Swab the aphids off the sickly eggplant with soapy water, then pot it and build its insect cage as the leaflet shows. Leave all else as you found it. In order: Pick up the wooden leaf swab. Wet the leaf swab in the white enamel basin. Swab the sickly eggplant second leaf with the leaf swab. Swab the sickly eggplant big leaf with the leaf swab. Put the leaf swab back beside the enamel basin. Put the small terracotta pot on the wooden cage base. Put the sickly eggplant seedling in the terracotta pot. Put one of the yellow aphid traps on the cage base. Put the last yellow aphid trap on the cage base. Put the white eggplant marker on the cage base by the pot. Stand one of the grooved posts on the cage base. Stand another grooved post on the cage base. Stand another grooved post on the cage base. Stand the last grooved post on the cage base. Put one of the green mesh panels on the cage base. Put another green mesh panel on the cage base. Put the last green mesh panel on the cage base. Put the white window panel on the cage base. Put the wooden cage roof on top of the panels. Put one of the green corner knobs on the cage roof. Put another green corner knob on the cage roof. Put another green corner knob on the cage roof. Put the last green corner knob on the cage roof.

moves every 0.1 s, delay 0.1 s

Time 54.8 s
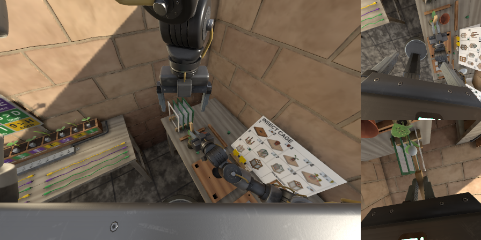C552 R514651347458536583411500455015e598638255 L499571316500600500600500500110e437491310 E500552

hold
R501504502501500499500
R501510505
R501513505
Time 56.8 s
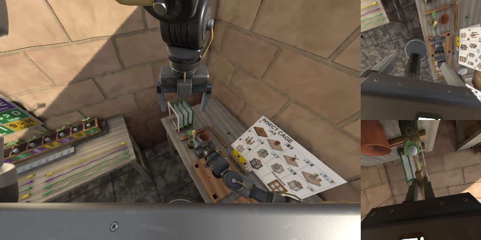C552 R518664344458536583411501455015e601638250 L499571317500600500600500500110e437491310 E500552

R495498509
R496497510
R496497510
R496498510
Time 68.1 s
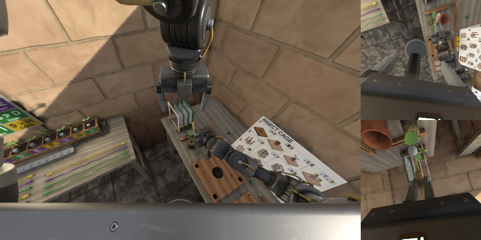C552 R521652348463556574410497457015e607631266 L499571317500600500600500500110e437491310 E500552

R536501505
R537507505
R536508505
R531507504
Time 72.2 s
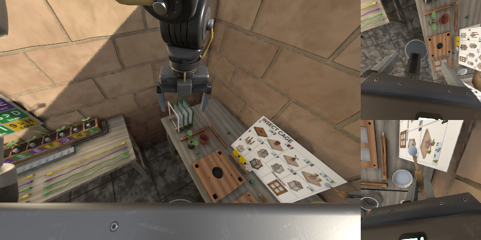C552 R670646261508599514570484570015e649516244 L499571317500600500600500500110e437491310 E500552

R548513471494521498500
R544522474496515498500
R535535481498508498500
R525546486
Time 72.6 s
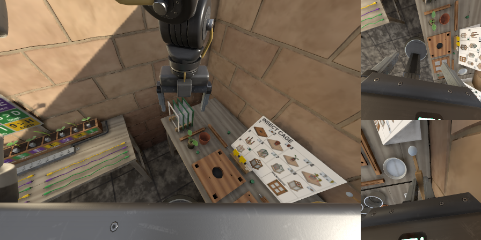C552 R688655251512599506584487553015e653528242 L499571317500600500600500500110e437491310 E500552

R513553492499501499500
R505556496
R501556499
R500556500
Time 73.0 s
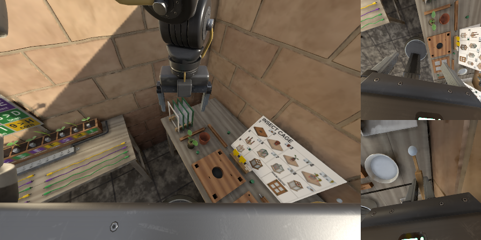C552 R692680248513599504584487552015e656550239 L499571317500600500600500500110e437491310 E500552

R499556500
R498552498
R498540498
R499528501
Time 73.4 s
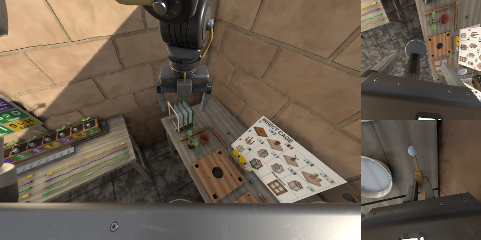C552 R692698247513599505584487552015e654572237 L499571317500600500600500500110e437491310 E500552

R500521502
R499518502
R499514501
R499510500
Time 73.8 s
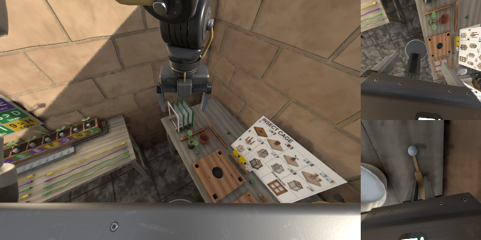C552 R692706248513599505584486553015e652581237 L499571317500600500600500500110e437491310 E500552

R499506500
hold
hold
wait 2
R500499500500500500521
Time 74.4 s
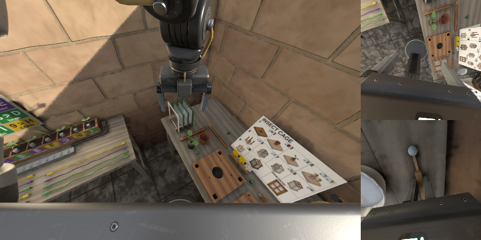C552 R692707248513599505584486553015e652583237 L499571317500600500600500500110e437491310 E500552

hold
R500500499
hold
R500498500
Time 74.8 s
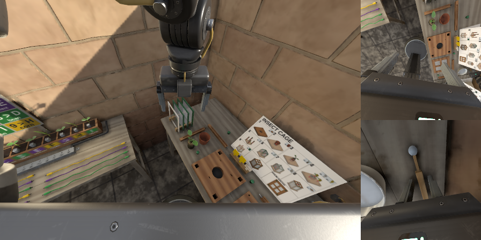C552 R692707248513599505584486553036e651583237 L499571317500600500600500500110e437491310 E500552

R498489500
R497479499
R497469498
R496462497
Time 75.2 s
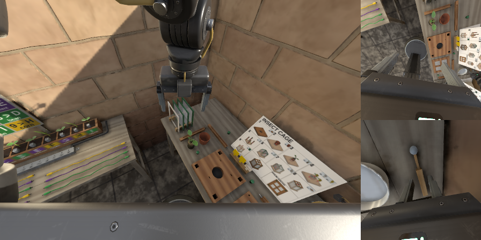C552 R691697248514599505584486553036e654574237 L499571317500600500600500500110e437491310 E500552

R490455493
R481453488
R471456484
R463459483
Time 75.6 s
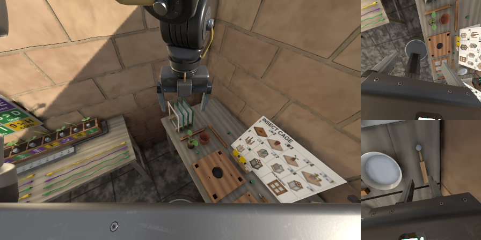C552 R682679243514599505584486553036e656552239 L499571317500600500600500500110e437491310 E500552

R458462482
R456466485501499502500
R452473494501498503500
R448480505501497504500
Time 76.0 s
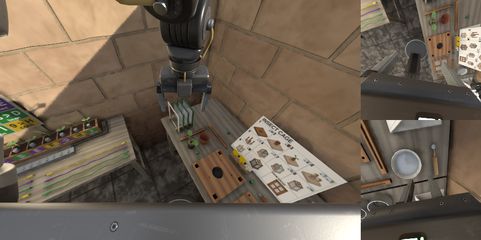C552 R667667238512599506583487553036e655536243 L499571317500600500600500500110e437491310 E500552

R446487517502497506500
R448492526503496507500
R452496533503495508500
R455499536503495508500
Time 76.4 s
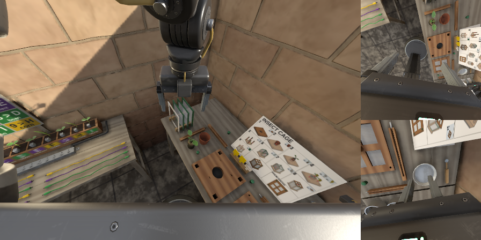C552 R645663248503600509581492558036e654531244 L499571317500600500600500500110e437491310 E500552

R458500538504495508500
R458500541504495508500
R458501544504495507500
R459502547504495507500
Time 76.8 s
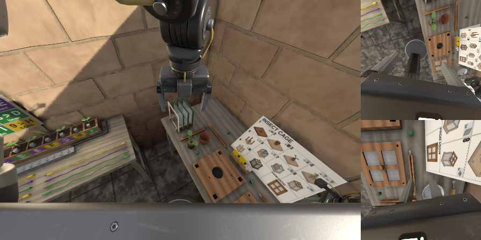C552 R628663265492599515578497563036e655536244 L499571317500600500600500500110e437491310 E500552

R461501546504495507500
R462500546504495507500
R462499545504496506500
R461499544504496506500
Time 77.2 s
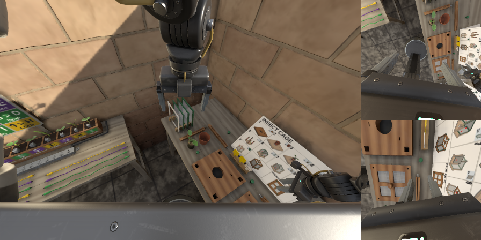C552 R612663283482596519573500568036e656549243 L499571317500600500600500500110e437491310 E500552

R458499542504496506500
R455499541504496506500
R453498538504496505500
R452498535504496505500
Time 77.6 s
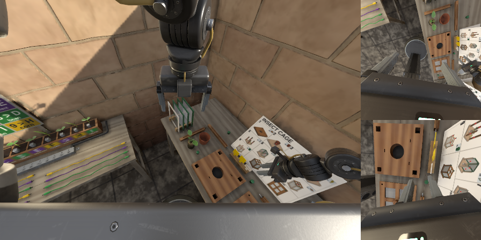C552 R594663300473593523569502572036e654572245 L499571317500600500600500500110e437491310 E500552

R449499532504496505500
R446499530504496506500
R444498528504496506500
R444498526505496506500
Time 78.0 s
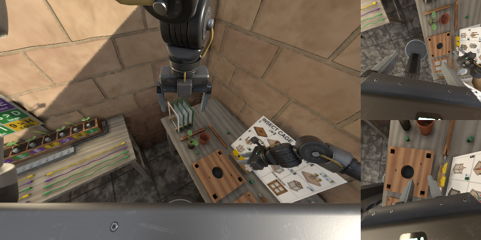C552 R572662313464589527565503576036e645594255 L499571317500600500600500500110e437491310 E500552

R444499524505496506500
R445500524505496506500
R447500526506496506500
R449500529506496506500
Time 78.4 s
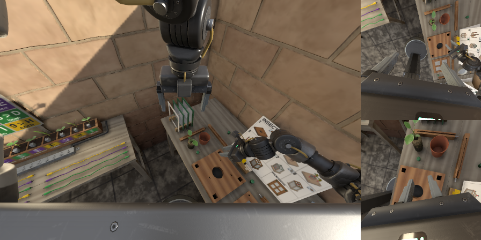C552 R547662325453583531559503581036e632609267 L499571317500600500600500500110e437491310 E500552

R451499532506496506500
R453499537506497506500
R463504541505497505500e469515524
R477510542504497504500
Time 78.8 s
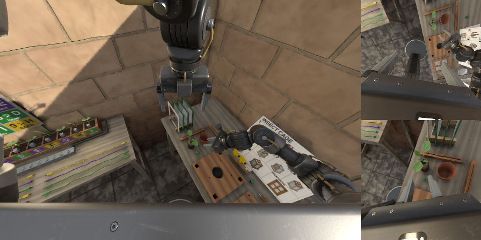C552 R531663338446577534555501583036e618618277 L499571317500600500600500500110e437491310 E500552

R504517540503498503500
R527523534503499502500
R540529529
R538533524
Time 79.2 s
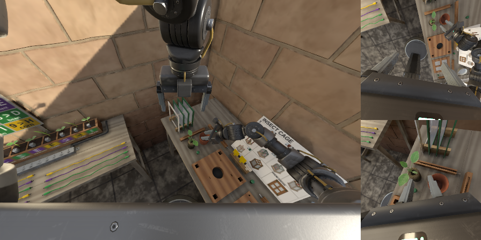C552 R539674354443574535553500585036e615618280 L499571317500600500600500500110e437491310 E500552

R525531519
R511526514
R501518509
R497511505
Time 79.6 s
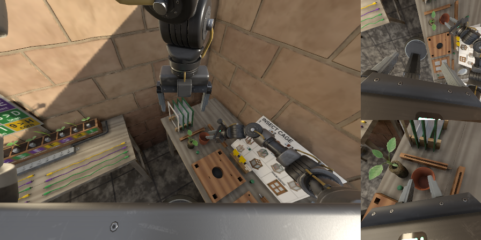C552 R544683359443574536553500585036e613619281 L499571316500600500600500500110e437491310 E500552

hold
hold
R501500500
hold
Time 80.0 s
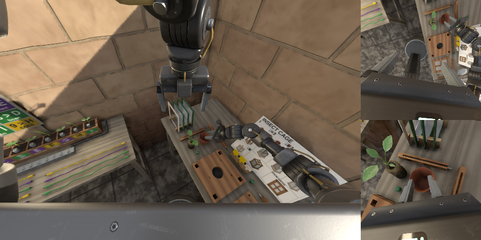C552 R543684360443574536553500585036e611620282 L499571317500600500600500500110e437491310 E500552

hold
R499499500500500500540
R500499500500500500540
R500500500500500500540
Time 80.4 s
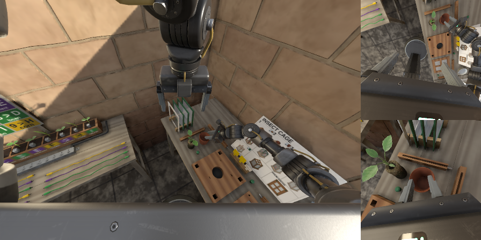C552 R543684360443574536553500585047e612620281 L499571317500600500600500500110e437491310 E500552

R501500500500500500540
R500500500500500500540
R500500500500500500530
hold
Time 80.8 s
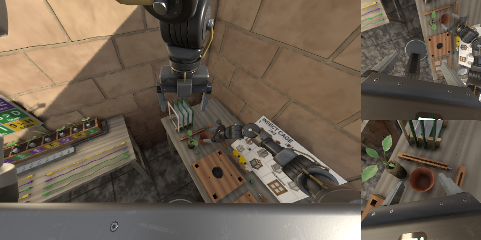C552 R543684360443574536553500585105e611620282 L499571317500600500600500500110e437491310 E500552

hold
R497504502
R493512505
R489520508
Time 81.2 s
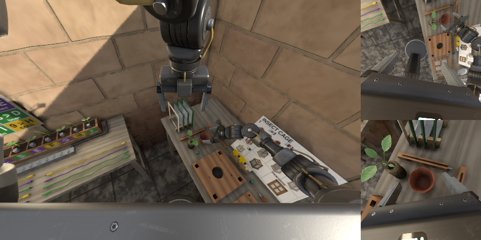C552 R542686361443574536553500585106e609621283 L499571317500600500600500500110e437491310 E500552

R488524508
R490522507
R493516504
R496509502
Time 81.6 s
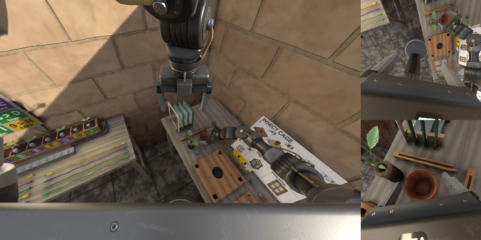C552 R538695364443574536553500585106e603623285 L499571316500600500600500500110e437491310 E500552

hold
hold
hold
hold
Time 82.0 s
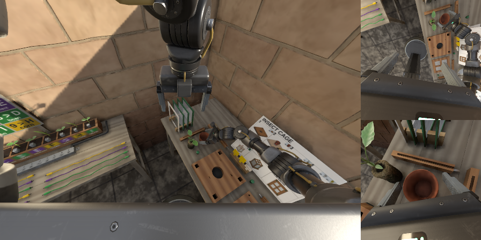C552 R538696364443574536553500585106e602623286 L499571317500600500600500500110e437491310 E500552

R500500500500500500460
hold
hold
hold
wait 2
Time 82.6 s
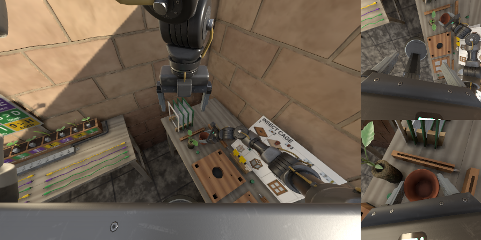C552 R538696364443574536553500585079e602623286 L499571317500600500600500500110e437491310 E500552

R499498500
R499491500
R500481499
R501473494
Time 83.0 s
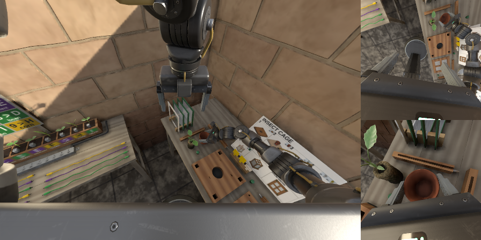C552 R538691363443574536553500585079e603623285 L499571316500600500600500500110e437491310 E500552

R503469488500498500500
R506470473500493500500
R510473459500488500500
R511481449500486501500
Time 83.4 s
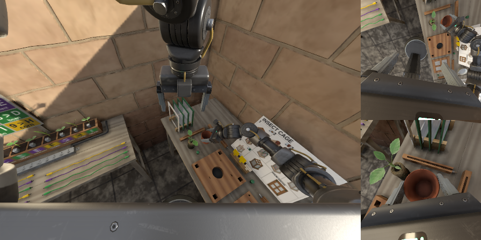C552 R540680354441575531546499589079e614619280 L499571317500600500600500500110e437491310 E500552

R511487445499486501500
R511493443499486501500
R513496444500486500500
R514498444500486500500
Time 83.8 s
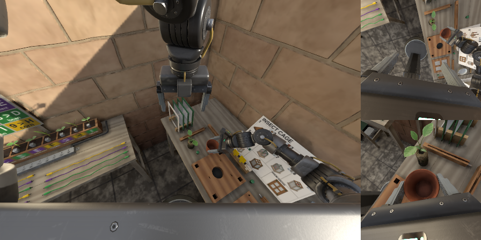C552 R545677331436574519528500596079e625615269 L499571317500600500600500500110e437491310 E500552

R514499444500486500500
R514504446499486501500
R512509451499487501500
R509514463500490500500
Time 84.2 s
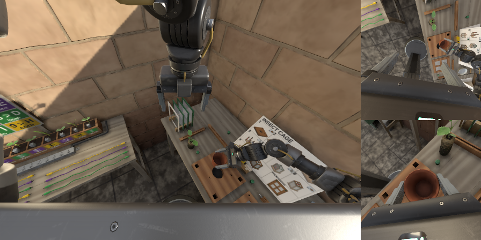C552 R550678309433574506509500600079e634610259 L499571317500600500600500500110e437491310 E500552

R504515476500494500500
R501513487
R500510494
hold
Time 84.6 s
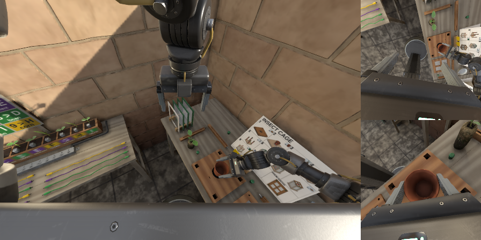C552 R552683302433574503504500600079e634610255 L499571317500600500600500500110e437491310 E500552

hold
hold
R499506500500500499500
R498513500
R497514501501500499500
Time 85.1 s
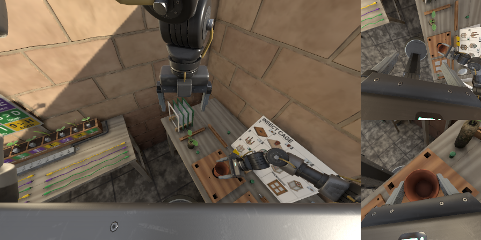C552 R551685302433574503504500600079e633612256 L499571317500600500600500500110e437491310 E500552

R499511501
R500509500
R500509499
R500509500
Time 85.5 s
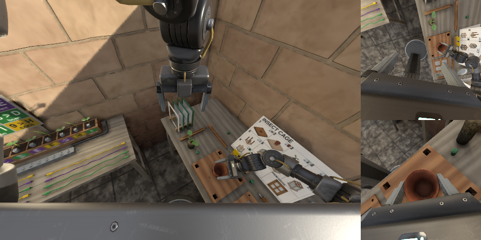C552 R551690303434575503504499600079e631614255 L499571317500600500600500500110e437491310 E500552

R500509501
R500508501
R500506500
R500503500
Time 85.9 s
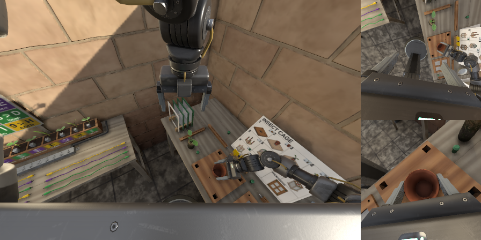C552 R551694303434575503504499600079e630615256 L499571317500600500600500500110e437491310 E500552

R499503500
R499503500
hold
hold
R500500501
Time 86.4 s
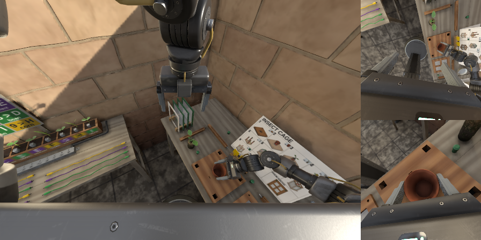C552 R551694303434575503504499600079e630615256 L499571317500600500600500500110e437491310 E500552

hold
hold
hold
R500500500
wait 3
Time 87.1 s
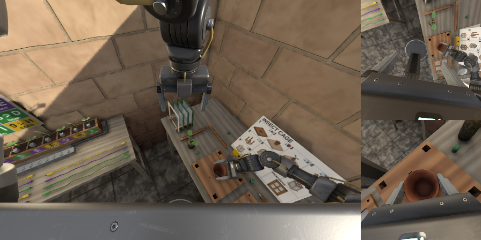C552 R551694303434575503504499600079e630615256 L499571317500600500600500500110e437491310 E500552

R500500500500500500521
hold
hold
hold
R500498500
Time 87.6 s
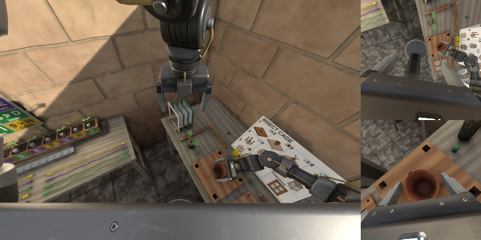C552 R551694303434575503504499600100e630615256 L499571317500600500600500500110e437491310 E500552

R503491500
R507483500
R512474500
R516468501499501499500
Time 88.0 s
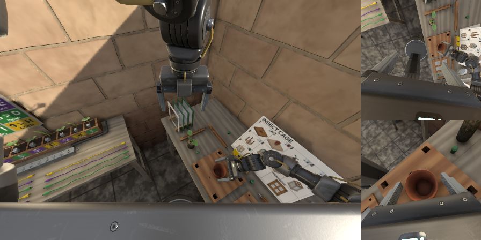C552 R554687303434575503504499600100e634611255 L499571317500600500600500500110e437491310 E500552

R523462504498506497500
R529459505496512495500
R535459508495517494500
R538461512495520493500
